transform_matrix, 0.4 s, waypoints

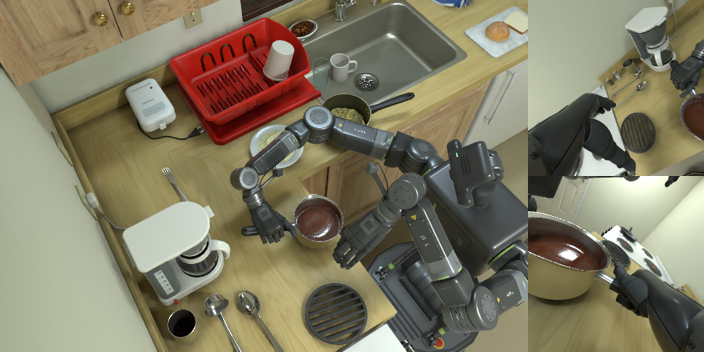R 540 -271 45, -3 23 -97, 1 97 23, 0, tips 54 100 78, 22 36 72, 5 38 72, -11 37 66, -28 39 64. L 435 -41 305, 0 0 -100, -100 0 0, 96, tips 15 12 123, 21 -106 124, 4 -106 125, -13 -107 122, -28 -104 102. Camera 840 324 1485, -22 -48 -85, -86 50 -6
right matrix: -1.000 0.010 -0.027 0.540 0.003 0.974 0.228 -0.271 0.028 0.228 -0.973 0.045; gripper: 0.000; thumb: 0.054 0.100 0.078; index: 0.022 0.036 0.072; middle: 0.005 0.038 0.072; ring: -0.011 0.037 0.066; little: -0.028 0.039 0.064
left matrix: 0.000 -1.000 -0.002 0.435 -1.000 0.000 0.003 -0.041 -0.003 0.002 -1.000 0.305; gripper: 0.096; thumb: 0.015 0.012 0.123; index: 0.021 -0.106 0.124; middle: 0.004 -0.106 0.125; ring: -0.013 -0.107 0.122; little: -0.028 -0.104 0.102

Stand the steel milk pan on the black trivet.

right matrix: -0.996 0.049 -0.077 0.537 0.024 0.954 0.299 -0.275 0.088 0.296 -0.951 0.051; thumb: 0.054 0.099 0.078; index: 0.022 0.037 0.068; middle: 0.005 0.040 0.067; ring: -0.011 0.038 0.063; little: -0.028 0.040 0.063
